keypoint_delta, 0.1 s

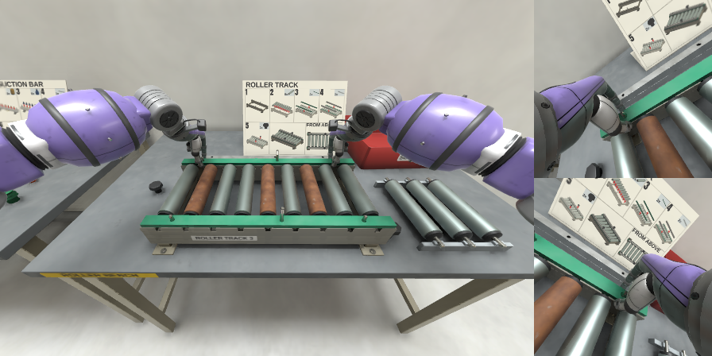R 211 315 482, 0 100 0, 0 0 100, 10, tips 15 29 124, 16 65 126, 6 44 67, -10 40 59. L -209 315 483, 0 100 0, 0 0 -100, 10, tips 15 -29 125, 15 -64 126, 7 -43 67, -10 -41 59. Base. Head 0 39. Camera 1209, 0 63 78, 100 0 0

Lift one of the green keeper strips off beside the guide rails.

R500499500500499510500499490t501517495i502483494m500500497r500501498 L500499500500499510500499490t501482495i502519494m500500497r500499498
